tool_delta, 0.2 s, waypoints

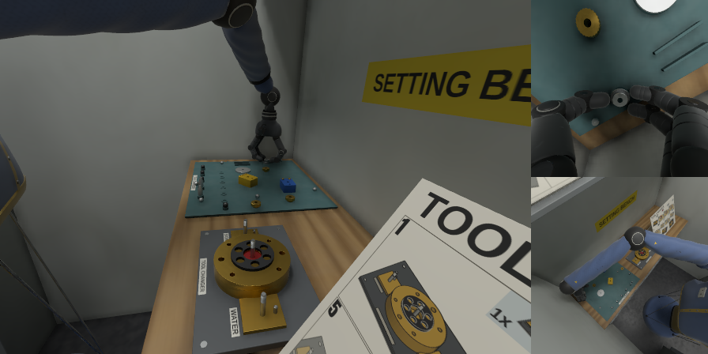R 21 312 979, 0 100 0, -90 0 44, 28, tips 0 -26 158, 15 24 160, -15 24 160. Camera 328, 2 37 93, 100 -5 0

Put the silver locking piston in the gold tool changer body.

R500500500500500500489t500505500i500496500m500496500
